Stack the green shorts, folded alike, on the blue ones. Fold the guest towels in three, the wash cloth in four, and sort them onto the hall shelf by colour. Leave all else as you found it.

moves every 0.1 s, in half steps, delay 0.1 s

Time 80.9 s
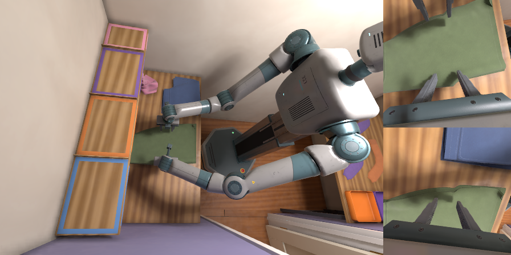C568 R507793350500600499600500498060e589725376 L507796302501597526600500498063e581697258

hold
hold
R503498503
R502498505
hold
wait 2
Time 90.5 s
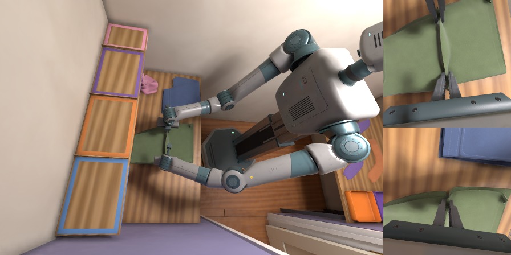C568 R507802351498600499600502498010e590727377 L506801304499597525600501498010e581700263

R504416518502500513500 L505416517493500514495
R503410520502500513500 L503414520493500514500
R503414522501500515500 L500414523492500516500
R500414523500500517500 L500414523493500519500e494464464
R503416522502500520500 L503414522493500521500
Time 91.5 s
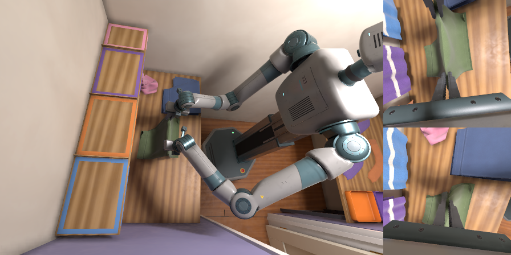C568 R507764360470595501595530499010e603735381 L507764312470594514595531498008e583687240

R497424539501500522500 L499422540496500522500
R496426547500500517500e494502530 L496424547498498518500
R495426556501500515500e485500535 L493426557498500516500
R492428565501500515500e482498540 L493428563498500516500
R492434569501500515500e485500541 L493436568500500517500
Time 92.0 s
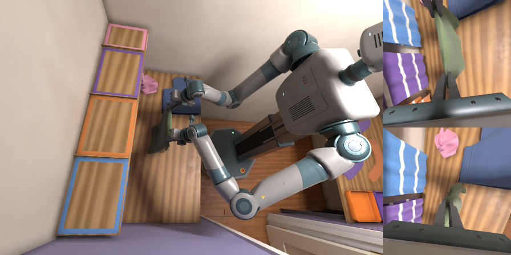C568 R507749367455589500589545499010e604737387 L507748320456589511589545498008e580683241

R493442568501500515500e488500540 L494444566501500515500
R496460547500502511500e492500529 L497464545500500511500
Re495500513
hold
hold
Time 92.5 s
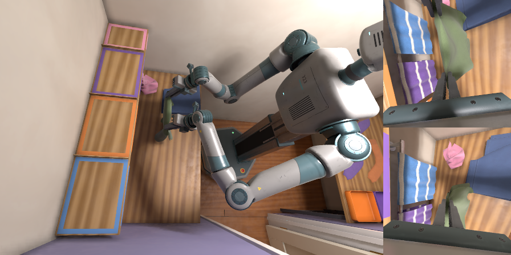C568 R505736381446584501584554499010e602737394 L505736334447584511584554497007e576681248

L503498499
hold
hold
hold
hold
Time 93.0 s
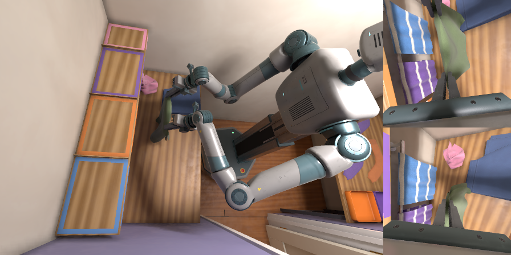C568 R505736381446584501584554499010e602737394 L505737333447584511584554498007e576681248

hold
hold
hold
hold
hold
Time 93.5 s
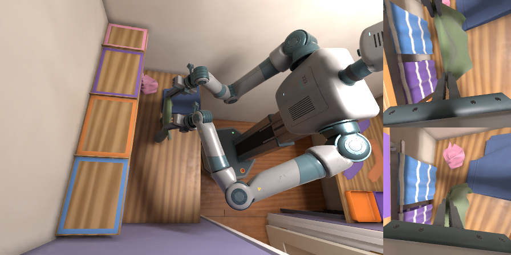C568 R505736381446584501584554499010e602737394 L505737333447584511584554498007e576681248

hold
hold
hold
hold
hold
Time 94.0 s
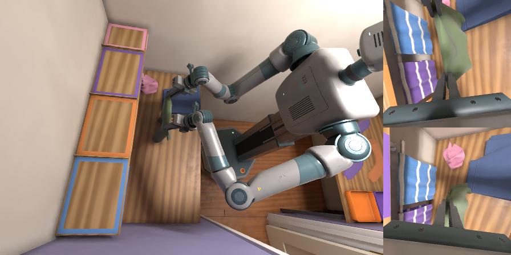C568 R505736381446584501584554499010e602737394 L505737333447584511584554497007e576681248

hold
hold
hold
hold
hold
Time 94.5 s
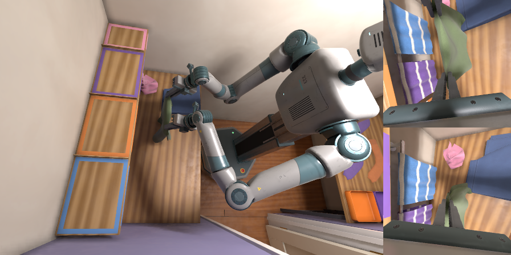C568 R505736381446584501584554499010e602737394 L505737333447584511584554497007e576681248

hold
hold
hold
hold
hold
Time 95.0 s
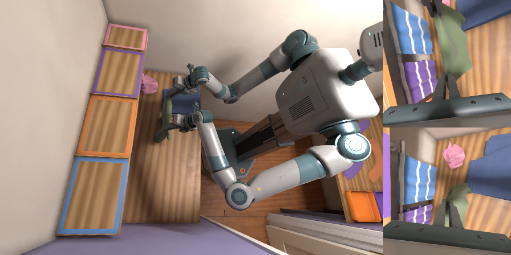C568 R505736381446584501584554499010e602737394 L505737333447584511584554497007e576681248

hold
hold
hold
hold
hold
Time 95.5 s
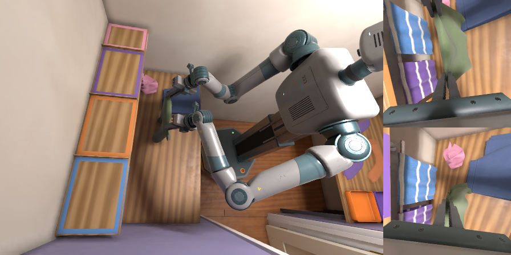C568 R505736381446584501584554499010e602737394 L505737333447584511584554497007e576681248

R502494513499500502500 L500492511501500503500
R500490525499500504500 L500488525503502503500
R497484545500500506500 L499482546502502505500
R495482562500500506500 L496480560504504508500
R492482569499500508500 L495480568506504508500
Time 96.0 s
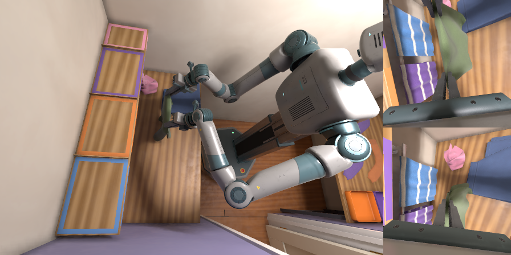C568 R504735383445584501584555499010e602737396 L504736336446583513584555498007e575681251

R492484571499500508500 L494482570506504508500
R492484571501500509500e500502549 L494482570506502508500
R494486570501500509500e501502551 L496482571506502508500
R492486569501502509500e502500549 L496484571506504508500
R491490569499502508500 L496488571506504508500
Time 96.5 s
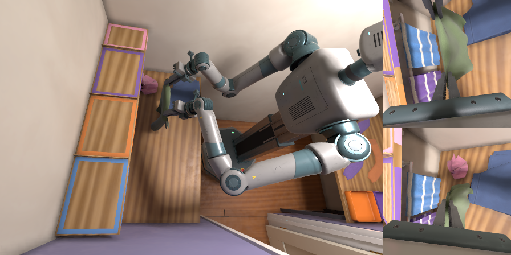C568 R502732401440580501580560499010e603738406 L502732353441579517580560498007e572683262

R491492569502500507500 L494492570506502506500
R492496571 L494494572e491502561
R490498575503500503500 L494494576505500504500e490496564
R489498579 L493494580e492496571
R489498579504500501500 L493496580505500504500e495500575
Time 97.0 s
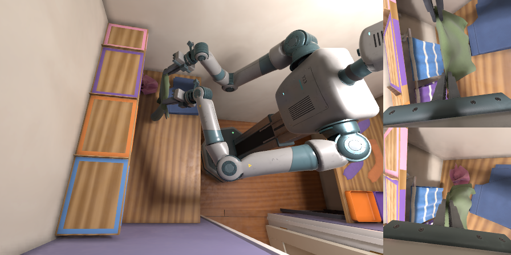C568 R499731417437577501577563499010e604738417 L500731370439576521578563499007e570683275

R489496579506500502500 L494496578
R490498575 L493498574
R492498569504502501500 L494500570503500503500
R494500564504502501500 L495502562506500502500
R498504554 L500506555
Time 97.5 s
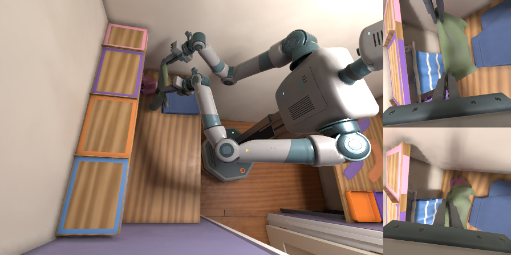C568 R496732435436577503577564501010e603735427 L498731388438575523577564500007e569683293

R505520540504500501500 L505520540504500501500
R515538529 L515536531
R528548516 L526546516
R540546508e556522505 L536546506
R542536500 L542538500
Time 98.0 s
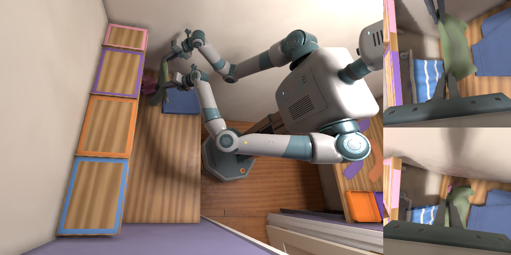C568 R497738445436577505577564502010e609737432 L499737398438574524577564502007e571686301

R539526499 L539526499
R526512499 L526512499
R513504498
hold
hold
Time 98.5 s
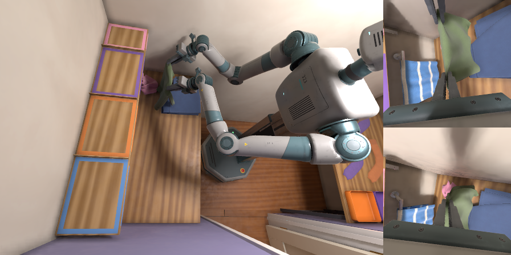C568 R504744445436576505577564502010e617740432 L506743398437574524577564502007e574691300

hold
hold
hold
R503496497 L504496495
R503496497
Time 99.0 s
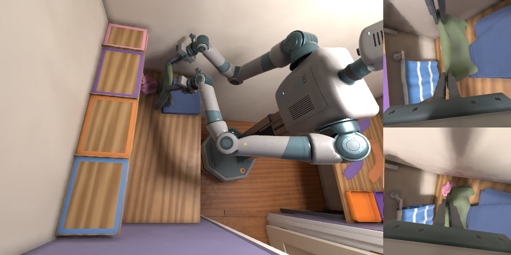C568 R504744445436577505577564502010e617740432 L505743398438574524577564502007e574691300

L504496495
R503496497 L503496497
hold
hold
hold
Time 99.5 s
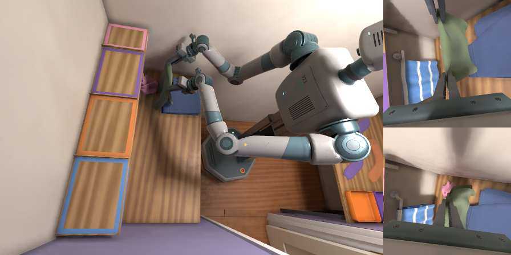C568 R504744445436577505577564502010e618740432 L506743398438574524577564502007e574691300

hold
hold
hold
R503484497 L503486497
R502472494 L503474497
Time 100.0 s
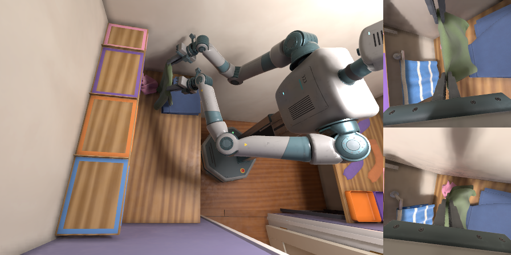C568 R504744445436577505577564502010e618740432 L505743398438574524577564502007e574691300

R502460494 L501462496
R504460495 L501460496
R503464497 L502466494501500503500
R503472497 L505474498e491484495
R507486498 L507488498e495490496
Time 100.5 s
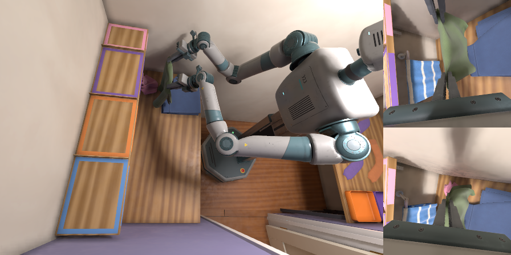C568 R504738444436577505577564502010e614739432 L505738397438574524577564502007e572689299

R511500500 L511500498e500498500
R519512500501500503500 L522512499e506512500
R525520500 L527520501
R528524499 L528522499
R525524500 L526524499
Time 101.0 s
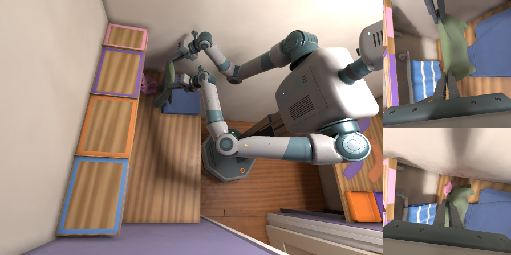C568 R507738444435576505576565502010e617740432 L508738398437573525576565502007e572689298

R523524500 L522522497
R522524499 L520522497
R517520500 L518518498
R513514498 L513514498500502500500
R509508499 L509506499
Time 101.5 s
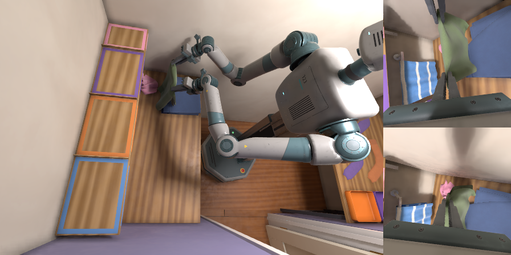C568 R511743444435576505576565502010e624742431 L512743397437574525576565502007e574693298

hold
hold
hold
hold
hold
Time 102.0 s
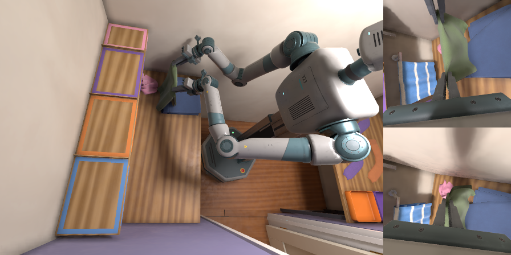C568 R512745445435576505576565502010e625742431 L513745398437574525576565501007e575694298

hold
hold
hold
hold
R498504499 L498506499
R494514500 L492518499
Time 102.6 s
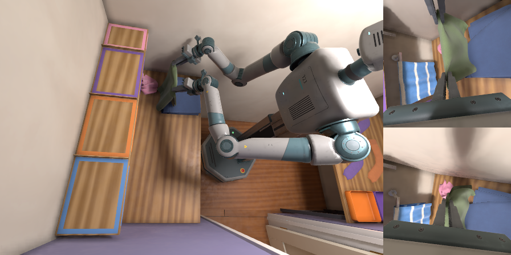C568 R512745445435576505576565502010e625742431 L513745398437574525576565501007e575694298

R494526500501500498500 L492534499502498501500
R496534501 L494540498
R506536502e517502500 L505542498
R517536500e528506499 L517538500500500500500
R532532499e541508498 L532532499
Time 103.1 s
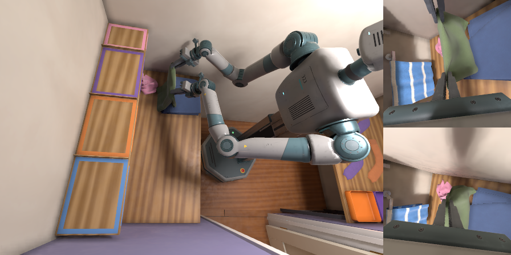C568 R511753445436577505577564502010e627743430 L512753398437574525576565502007e577697299

R543530498e549510494 L542530500
R549528498499502502500e554508491 L546530497
R547528498501502503500 L546528497501500503500
R543528498501502504500 L544530496501500504500
R540528499502502505500 L542530500500500506500
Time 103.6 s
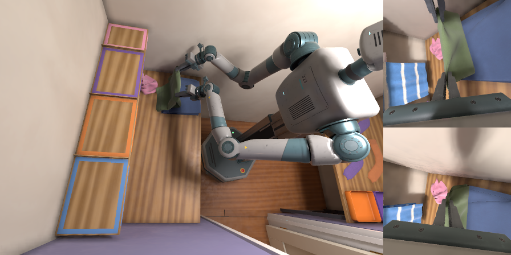C568 R520760445435576506576565502010e639745429 L521761398437573525576565502007e581703298

R542528500502502505500 L542530500500500506500
R542530500502502505500 L542530500500500506500
R540530499502502507500 L542528500500500506500
R539530499 L540528499500500506500
R540530499502502507500 L540530499500500506500
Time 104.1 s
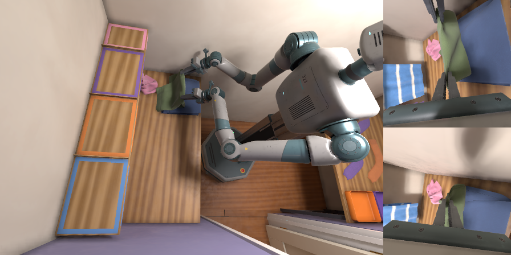C568 R529767445432573508573568501010e652746425 L530768398433570525573568502007e586710298

R542528500 L540532499e520522503
R542530500501500504500 L540532499501500504500e520520505
R540528501501500503500 L540530499
R540532501 L540530499
R540532499 L541532498
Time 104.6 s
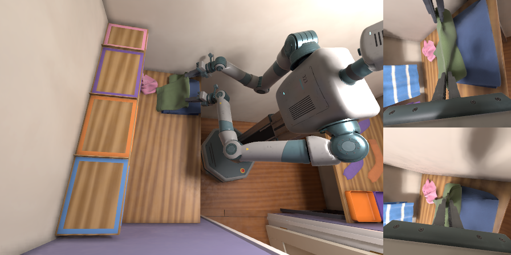C568 R537774446430571508571570502010e665745422 L538775398431568525571571502007e591715298

R540532499 L539532497
R542534500 L540532499
R540534499 L540532501
R541534498 L538534501
R541532498 L538534501
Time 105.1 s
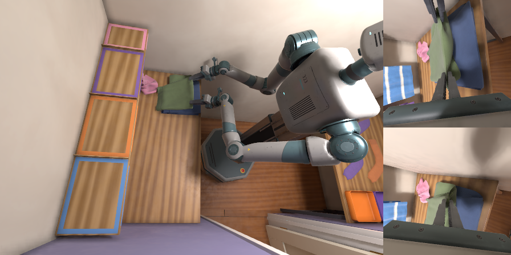C568 R546783446430571509571570502010e675743420 L547783399431568525571571502007e597721299

R541532498 L539534499
R542532500 L540532499e521516507
R540532499 L539530499
R534528499 L534528501
R525520500 L527522501
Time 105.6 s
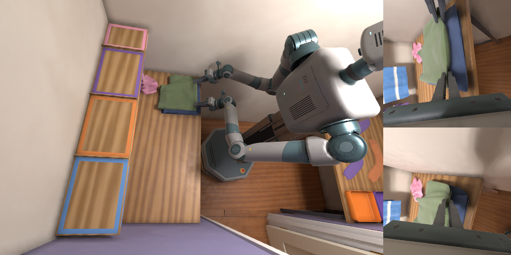C568 R555790446430571509571570502010e684741418 L556791399431568525570571502008e602725300

R515510499 L515514499
L509506499
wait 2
R503498499
hold
R502500501
hold
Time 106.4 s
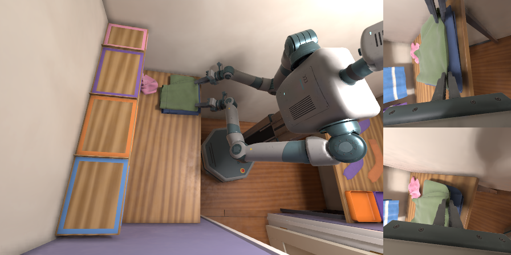C568 R558793446430571509571570502010e687740418 L558793399431568525570571502008e605727300

hold
hold
R503496499 L505498498
R503494497 L507494498
R506492496 L508490496
R508492494 L510488495
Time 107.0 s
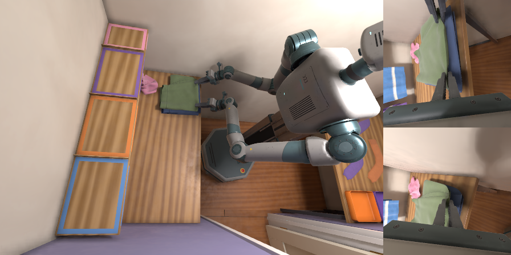C568 R558793446430571509571570502010e687740418 L558793399431568525570571502008e605727300

R511494493 L512492491
R513496492 L513494492
R513498492 L515498493
R515498493 L515498493
R515498493 L516498491
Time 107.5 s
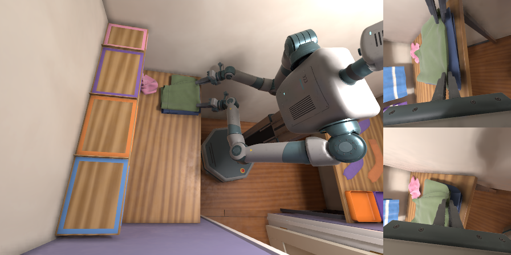C568 R559792445430571509571570502010e689739417 L560792398431568525571571502007e605727298

R516498491e515494501 L516498491
R514498490 L515498493
R512498491 L513498494
hold
R505498498 L506498496
